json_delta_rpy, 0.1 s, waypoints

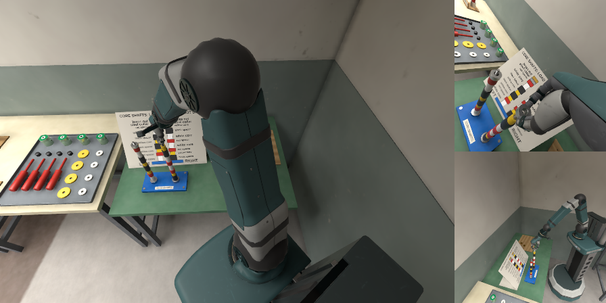R 580 31 1060, 1 9 -100, 100 -10 0, 11, tips 16 28 125, 16 64 126, 6 45 63. Base. Head -36 52. Camera 1 129 1645, 50 -36 -78, -58 -81 0

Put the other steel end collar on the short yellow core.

{"arm": {"position": {"x": 1.7, "y": -1.0, "z": -4.0}, "rotation": {"roll": -0.4, "pitch": 0.2, "yaw": -0.5}, "grip": 0.00, "thumb": {"thumb_x": 1.2, "thumb_y": 14.0, "thumb_z": -3.5}, "index": {"index_x": 1.9, "index_y": -13.8, "index_z": -4.1}, "middle": {"middle_x": 0.0, "middle_y": -0.9, "middle_z": 0.8}}, "base": {"forward": -0.2, "left": 0.0, "turn_left": 0.0}, "head": {"pan": 0.4, "tilt": 0.0}}
